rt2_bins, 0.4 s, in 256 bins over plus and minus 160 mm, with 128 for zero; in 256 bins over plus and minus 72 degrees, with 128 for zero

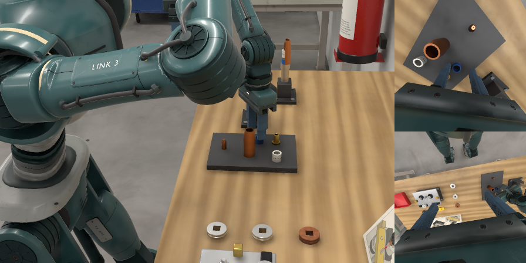R 285 -44 373, 0 0 -100, 0 100 0, 110. L 421 211 47, 0 0 -100, -43 90 0, 44. Base. Camera 387 -890 695, -9 86 -51, 100 8 -4

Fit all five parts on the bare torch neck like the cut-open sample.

0 128 128 128 128 128 128 0 130 128 128 128 128 128 152 128 128 128
